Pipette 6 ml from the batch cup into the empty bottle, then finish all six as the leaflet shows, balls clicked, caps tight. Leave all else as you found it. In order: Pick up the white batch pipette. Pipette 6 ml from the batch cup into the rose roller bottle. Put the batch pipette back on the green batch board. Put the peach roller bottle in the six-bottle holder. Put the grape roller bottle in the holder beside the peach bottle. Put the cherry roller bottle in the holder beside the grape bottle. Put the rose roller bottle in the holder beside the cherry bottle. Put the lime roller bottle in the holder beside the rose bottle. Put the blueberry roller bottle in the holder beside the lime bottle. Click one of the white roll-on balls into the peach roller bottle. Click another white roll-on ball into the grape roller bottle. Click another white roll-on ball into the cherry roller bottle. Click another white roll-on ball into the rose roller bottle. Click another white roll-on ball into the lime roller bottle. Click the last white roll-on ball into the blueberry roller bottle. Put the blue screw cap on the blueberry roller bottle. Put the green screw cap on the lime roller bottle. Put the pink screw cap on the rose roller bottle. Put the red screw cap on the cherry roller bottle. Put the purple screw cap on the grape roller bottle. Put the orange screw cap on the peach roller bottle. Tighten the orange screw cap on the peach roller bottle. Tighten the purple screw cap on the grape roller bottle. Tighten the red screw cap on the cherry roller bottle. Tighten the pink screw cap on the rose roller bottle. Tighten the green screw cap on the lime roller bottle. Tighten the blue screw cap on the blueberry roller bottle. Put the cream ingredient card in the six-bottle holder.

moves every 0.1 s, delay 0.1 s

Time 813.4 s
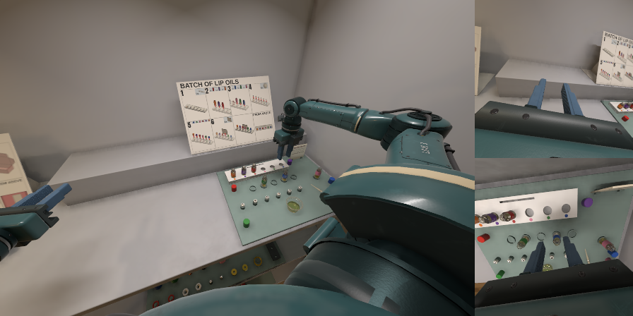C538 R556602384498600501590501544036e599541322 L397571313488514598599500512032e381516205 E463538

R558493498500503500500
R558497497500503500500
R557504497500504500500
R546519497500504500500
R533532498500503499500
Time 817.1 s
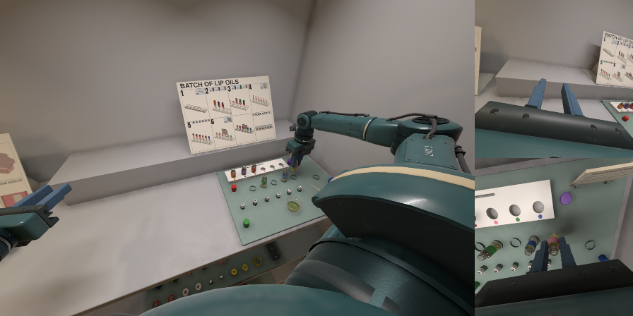C538 R566615386499600501590501544021e600542320 L397571313487514598599500513032e381516205 E463538

R444497510500496501500
R447496510500496500500e468502524
R450498508500495500500
R463502505501496500500
R477507502500497500500
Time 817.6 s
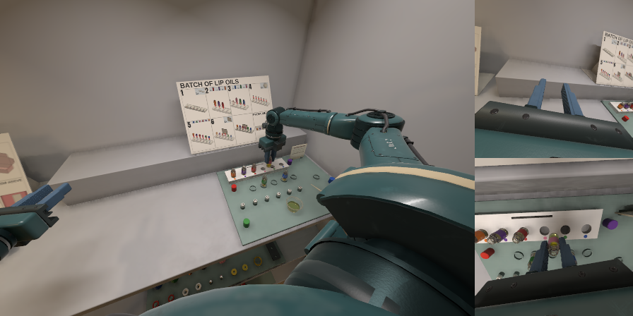C538 R538614391498600500586501551021e585544332 L397571313487514598599500513032e381515205 E463538

R491507501
R497505501
R500502500
hold
hold
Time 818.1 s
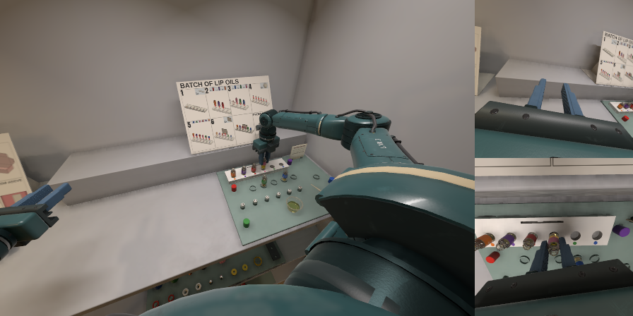C538 R534616391498600500585501553021e580545334 L397571313488514598599500513032e381515205 E463538

hold
hold
R500502500
R500503499
R500505499
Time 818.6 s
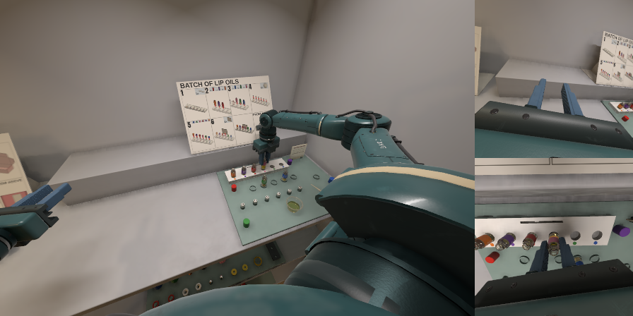C538 R534617391498600500585501553021e581545334 L397571313488514598599500513032e381515205 E463538

R500507499
R500511500
R500513500
R500508500
hold
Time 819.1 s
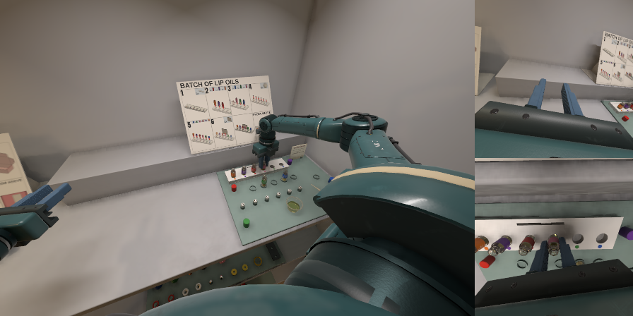C538 R534621391498600500585501553021e580547335 L397571313488514598599500513032e381515205 E463538

R500501500
hold
R500501500500500500515
R500501500500500500507
hold
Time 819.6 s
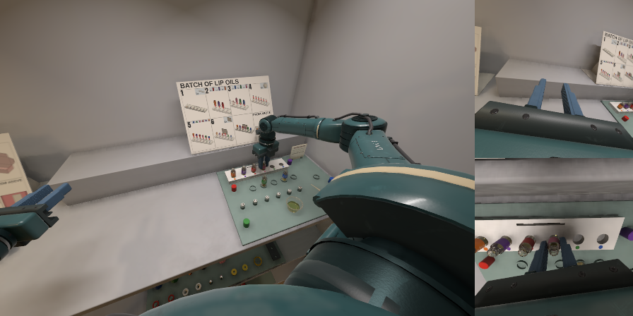C538 R534622391498600500585501553028e580547335 L397571313488514598599500513032e381515205 E463538

hold
hold
hold
hold
hold
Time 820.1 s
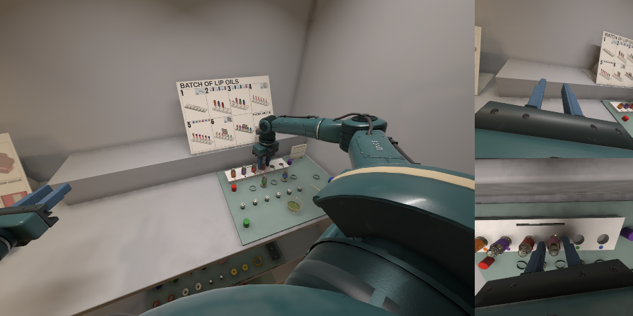C538 R534622391498600500585501553030e580547335 L397571313488514598599500513032e381515205 E463538

R500497500500500500507
R500486500500502500500
R500475498500504500500
R498471486500507500500
R496476471500508500500
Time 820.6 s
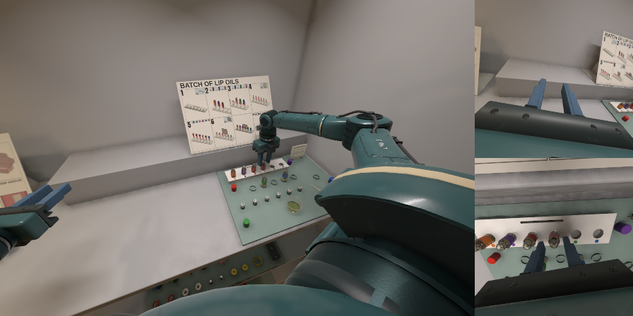C538 R534615390498600501587501549035e581546334 L397571313488514598599500513032e381515205 E463538

R496488460500509500500
R496500455500509500500
R497509463500507500500
R498511475499506500500
R499509487
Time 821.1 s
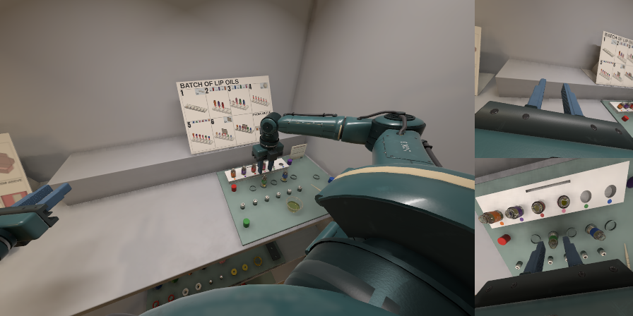C538 R532612371499600502593501536035e591543328 L397571313488514598599500512032e381516205 E463538

R500505495
R501502499
hold
hold
R500500500
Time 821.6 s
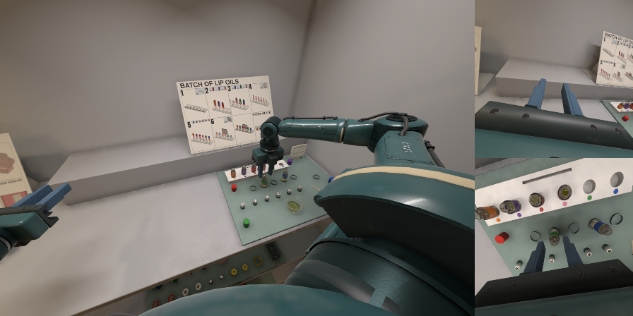C538 R532614369498600501594501534035e592544327 L397571313488514598599500513032e381515205 E463538

hold
hold
R499510500
R499520501
R500523501
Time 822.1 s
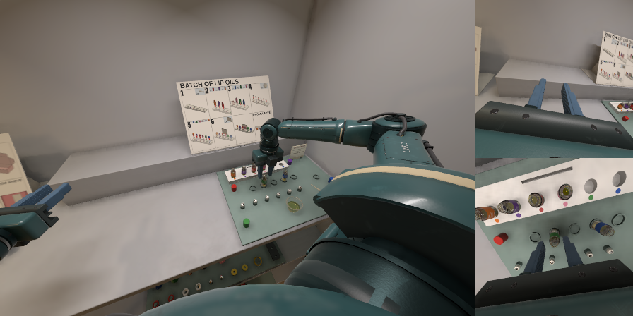C538 R532617369498600501594501534035e592544327 L397571313488514598599500513032e381515205 E463538

R500518500
R500510499
R500503500
hold
R500499500500500500477
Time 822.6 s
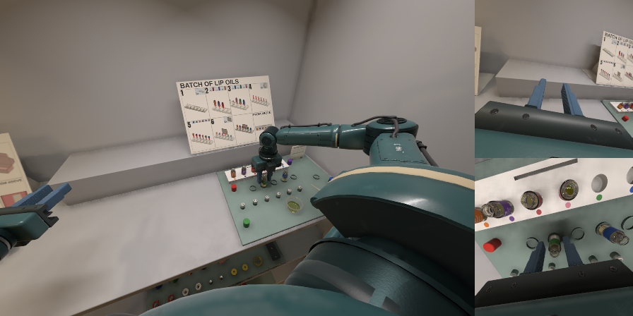C538 R532623369498600501594501534035e591546328 L397571313488514598599500513032e381515205 E463538

hold
R500500500
hold
hold
hold
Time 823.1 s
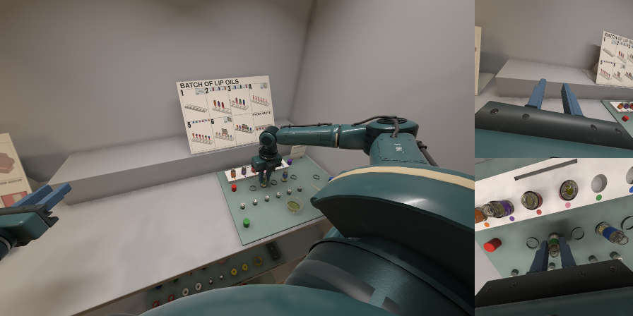C538 R532623369498600501594501534021e591546328 L397571313488514598599500513032e381515205 E463538

R500499500
R501490501500498500500
R502480504500497500500
R508477515500495500500
R515480528500494500500e499492502
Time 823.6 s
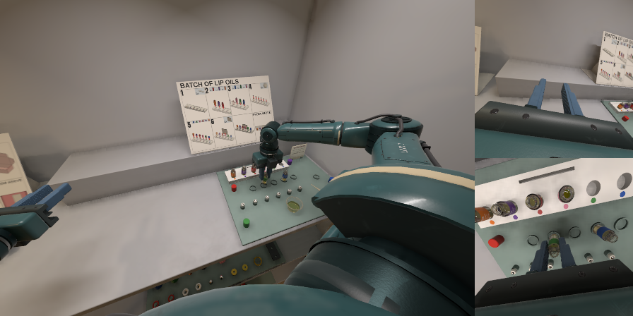C538 R533617370498600501593501537021e592545328 L397571313488514598599500513032e381515205 E463538

R520485538500493500500
R522488543501493500500
R522495542500493500500
R519501538500494500500
R512510525501495499500
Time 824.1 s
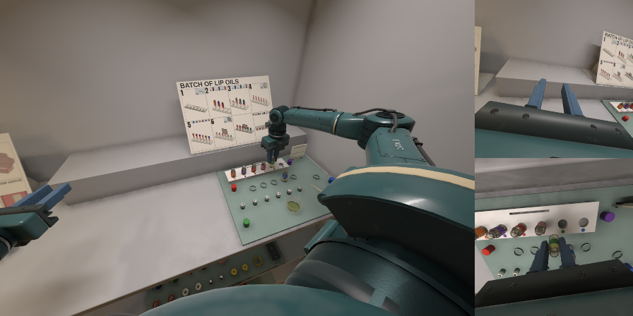C538 R543612390498600500588502548021e588543330 L397571313487514598599500513032e381515205 E463538

R506516513501496499500
R502513504
R500507501500499500500
hold
hold
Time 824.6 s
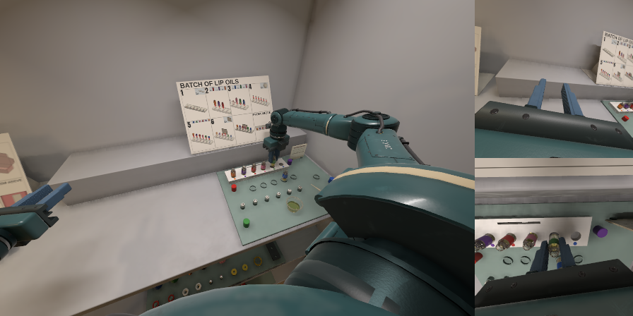C538 R545617395498600500585501553021e584545333 L397571313488514598599500513032e381515205 E463538

hold
hold
hold
R500501501
R501503502
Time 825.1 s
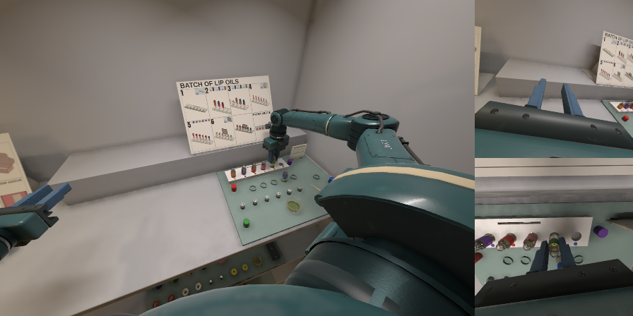C538 R545617395498600500585501553021e584545333 L397571313488514598599500513032e381515205 E463538

R500505502
R500507500
R500509499
R501510499
hold
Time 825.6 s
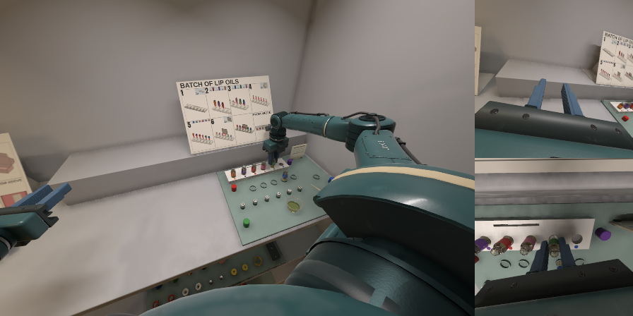C538 R545620396498600500585501553021e583546333 L397571313488514598599500513032e381515205 E463538

R500502500
R500500500
hold
R500500500500500500515
R500500500500500500508
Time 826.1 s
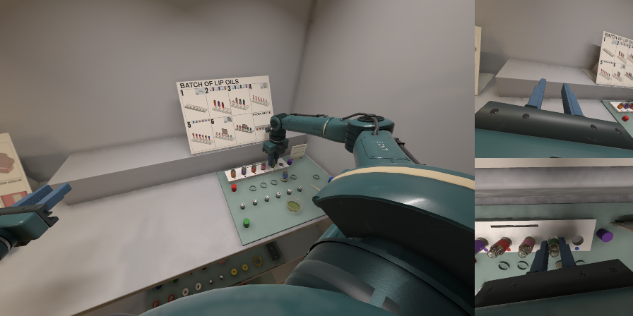C538 R546621396498600500585501553021e583547333 L397571313488514598599500513032e381515205 E463538

hold
hold
R500498500500500500507
R500487501500502500500
R501474499500505500500
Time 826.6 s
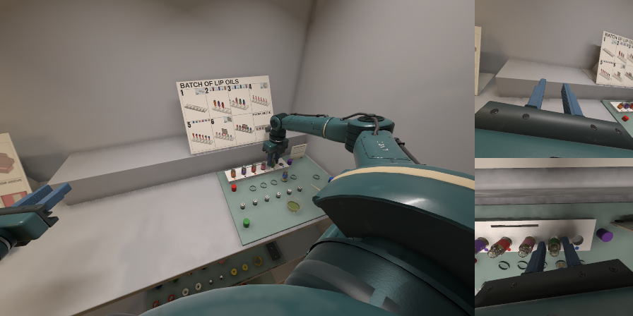C538 R546621396498600500585501552036e583547333 L397571313488514598599500513032e381515205 E463538

R507470489500507500500
R514473476501508500500
R522486464500508500500
R524499458500508500500
R519508466499508500500
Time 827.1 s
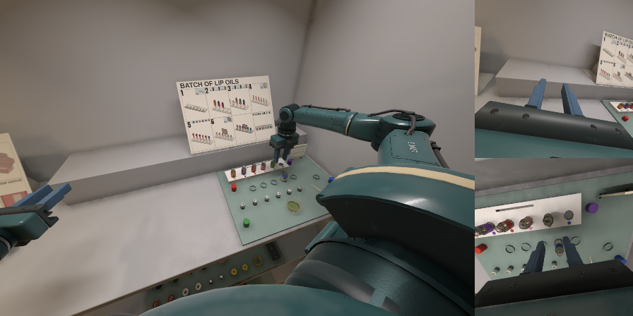C538 R552609385499600501591501541036e594542326 L397571313488514598599500512032e381515205 E463538

R511511478499506500500
R504510491499503500500
R501506498
R500503501
hold
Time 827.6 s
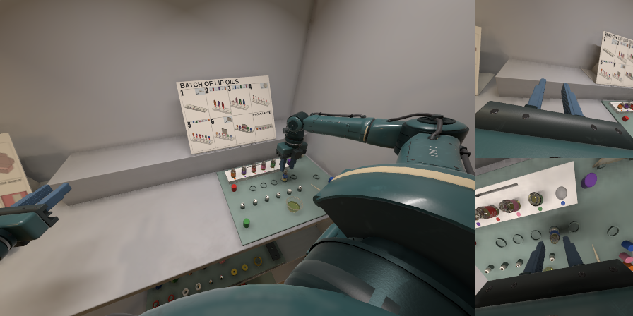C538 R556613377499600501594501534036e602541319 L397571313488514598599500513032e381515205 E463538

hold
hold
hold
R500511500
R500521499
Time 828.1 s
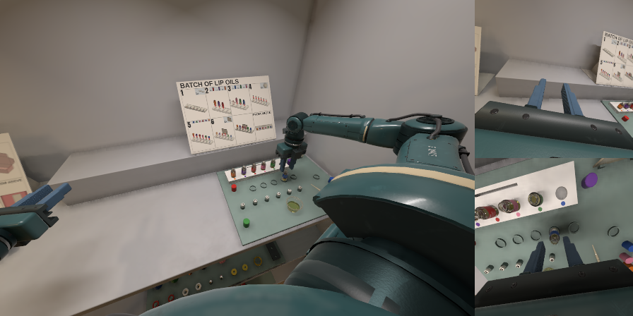C538 R556614377499600501594501534036e601541319 L397571313488514598599500513032e381515205 E463538

R500524500
R500518501
R500510500
hold
hold
